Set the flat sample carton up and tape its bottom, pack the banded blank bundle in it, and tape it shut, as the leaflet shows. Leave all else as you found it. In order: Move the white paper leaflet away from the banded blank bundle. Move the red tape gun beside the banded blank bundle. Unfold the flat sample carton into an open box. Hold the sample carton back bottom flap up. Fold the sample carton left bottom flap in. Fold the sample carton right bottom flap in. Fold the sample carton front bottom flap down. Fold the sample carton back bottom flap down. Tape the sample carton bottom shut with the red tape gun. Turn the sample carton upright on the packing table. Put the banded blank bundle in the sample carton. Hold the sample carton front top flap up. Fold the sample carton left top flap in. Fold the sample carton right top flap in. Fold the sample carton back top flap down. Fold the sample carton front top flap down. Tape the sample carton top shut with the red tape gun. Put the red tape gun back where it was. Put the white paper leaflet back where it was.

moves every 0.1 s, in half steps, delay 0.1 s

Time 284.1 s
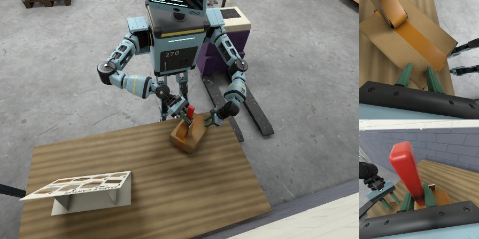C557 R529701379572546448444494417022e417668431 L560750406443582502504500600036e610693478

hold
hold
R506506506495500504500
R514506518491500506500
R527508536489500510500e520506494
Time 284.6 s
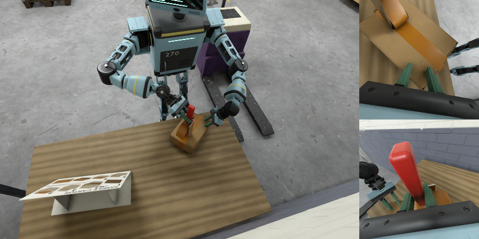C557 R530701380571546447444491418022e418669430 L560750406443582502504500600036e610693478

R536510551486500510500e530508490
R541512559484500511500
R542514562483500513500
R542516562485500512500
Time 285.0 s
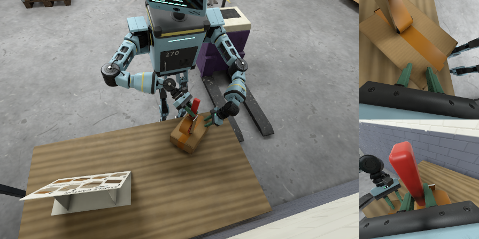C557 R537701391567545441445477420022e426671428 L560750406443582502504500600036e610692478

R544518561485498512500
R543518560485498512500e561508489
R544520561486500510500e567506490
R543522560486500510500
